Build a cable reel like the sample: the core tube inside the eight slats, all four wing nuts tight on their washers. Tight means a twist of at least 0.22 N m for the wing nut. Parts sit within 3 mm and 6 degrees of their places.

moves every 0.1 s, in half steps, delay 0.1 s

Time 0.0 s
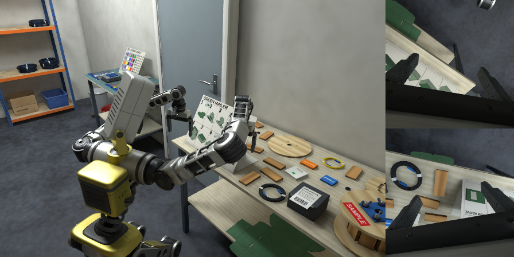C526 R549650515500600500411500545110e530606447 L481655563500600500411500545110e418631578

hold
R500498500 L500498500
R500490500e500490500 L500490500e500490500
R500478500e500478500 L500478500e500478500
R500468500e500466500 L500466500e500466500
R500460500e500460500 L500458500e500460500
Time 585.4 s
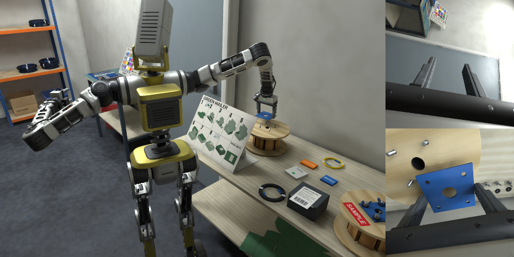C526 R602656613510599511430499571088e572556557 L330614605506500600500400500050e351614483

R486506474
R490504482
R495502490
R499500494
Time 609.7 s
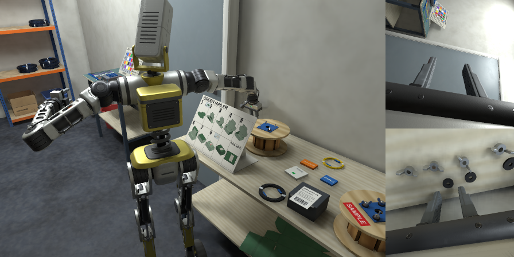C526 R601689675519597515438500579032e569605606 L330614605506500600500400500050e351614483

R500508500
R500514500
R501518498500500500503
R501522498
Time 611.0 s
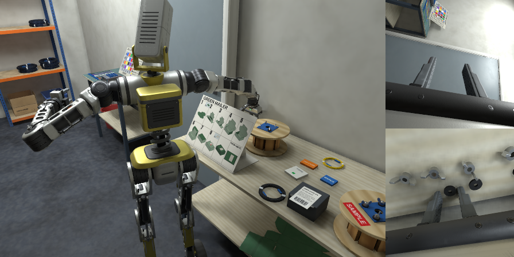C526 R602696675519597515438500579030e567610607 L330614605506500600500400500050e351614483

hold
hold
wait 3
R500500500
R500494500
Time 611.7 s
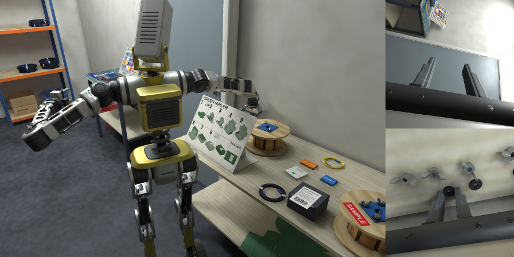C526 R602696675519597515438500579020e567610607 L330614605506500600500400500050e351614483

R500482500
R500472500
R499462497
R500452496
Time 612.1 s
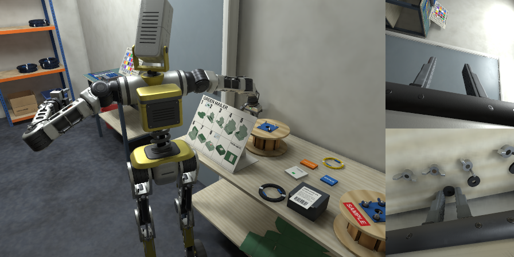C526 R602692675519597515438500579020e568607606 L330614605506500600500400500050e351614483

R500442493
R499436490
R499436480
R498438470
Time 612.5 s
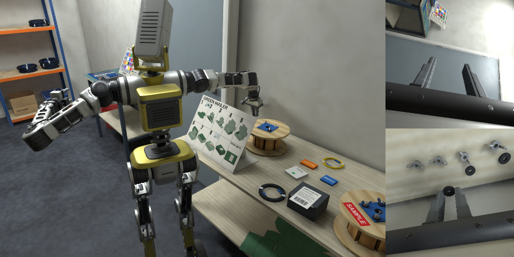C526 R602680673519597515438500579020e573597602 L330614605506500600500400500050e351614483

R496442459
R494450451
R493456448e505426463
R494458446500504500500e502434461
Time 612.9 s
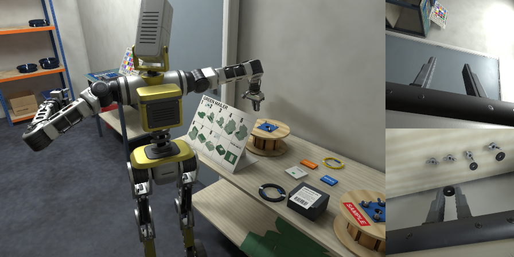C526 R601668665519597515438500579020e576580595 L330614605506500600500400500050e351614483

R491464444500510500500
R491472440499514502500
R490482434499522502500
R491488430500528500500
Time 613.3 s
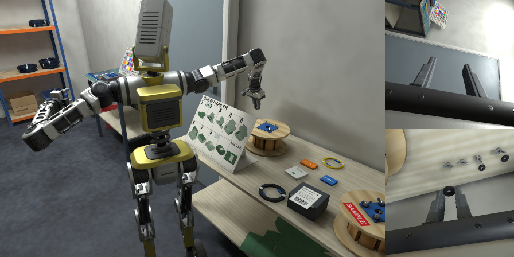C526 R599660653520597514443500582020e575566587 L330614605506500600500400500050e351614483

R491492425498530499500
R492492424499530502500
R493492426499532502500
R493492429500532500500
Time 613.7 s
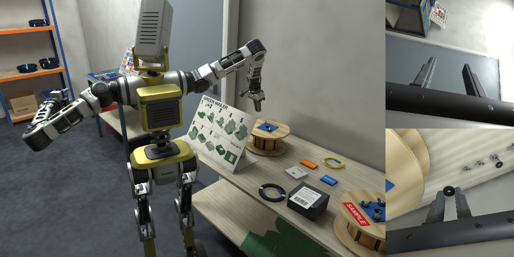C526 R597658637523597509462500593020e572556581 L330614605506500600500400500050e351614483

R493492429500532500500
R493492429500532500500
R493494426499532502500
R493494426499532502500
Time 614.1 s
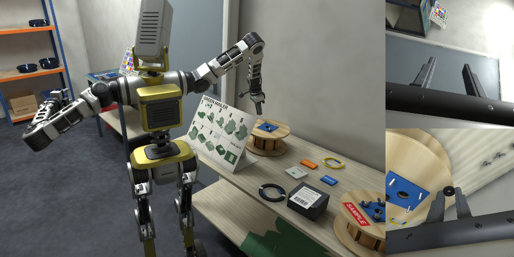C526 R595656622524597504486499599020e568547576 L330614605506500600500400500050e351614483

R492496431500528500500
R492498435498524499500
R494502444500518500500
R495504452500510500500
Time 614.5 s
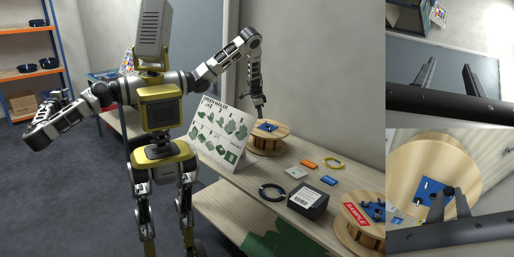C526 R594655607524597499507500600020e564541573 L330614605506500600500400500050e351614483

R496508462
R498512470
R497514479
R498512489499502502500
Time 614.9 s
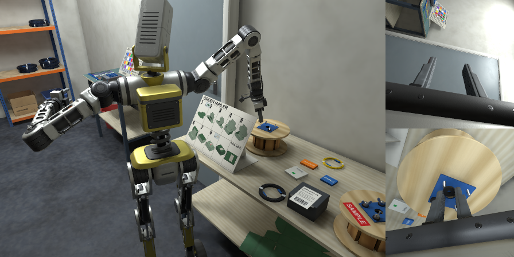C526 R593657598524597498511500599020e562539572 L330614605506500600500400500050e351614483

R499508494
R501506498500500500500
hold
hold
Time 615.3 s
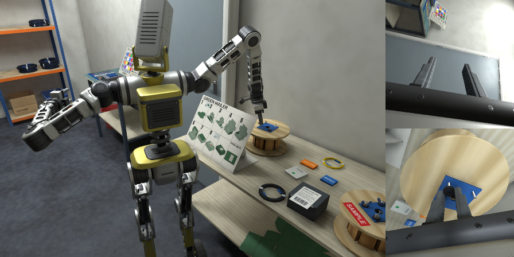C526 R593659596524597497512500599020e563540573 L330614605506500600500400500050e351614483

hold
R501502503
hold
R502504501
R500504500
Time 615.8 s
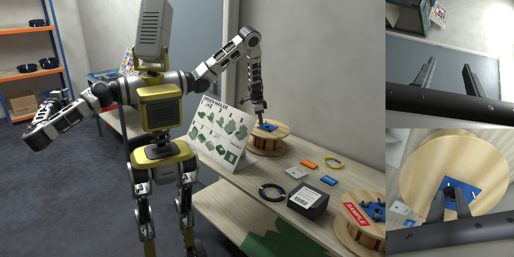C526 R593659597524597497512500599020e563540573 L330614605506500600500400500050e351614483

hold
hold
R500500500
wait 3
R500502500
R500504500
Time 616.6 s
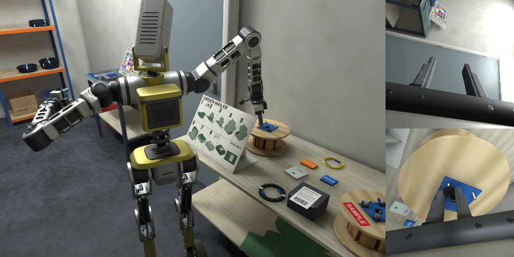C526 R593660597524597497512500599020e564541573 L330614605506500600500400500050e351614483

hold
R501504498
hold
R500504500
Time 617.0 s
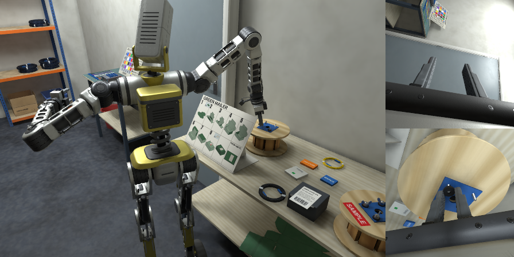C526 R593661597524597497512500599020e564541574 L330614605506500600500400500050e351614483

R500504500
hold
hold
hold
R500502500
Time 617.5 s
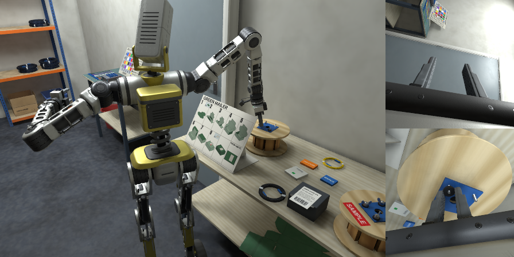C526 R593661597524597497512500599020e564542574 L330614605506500600500400500050e351614483

R500504500
R500508500
R500510500
R500510500
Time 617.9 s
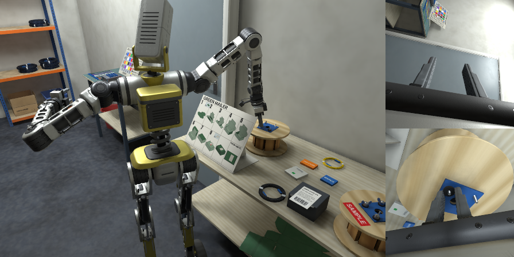C526 R593663597524597497512500599020e565542575 L330614605506500600500400500050e351614483

R500508500
R500508500
hold
R503502499
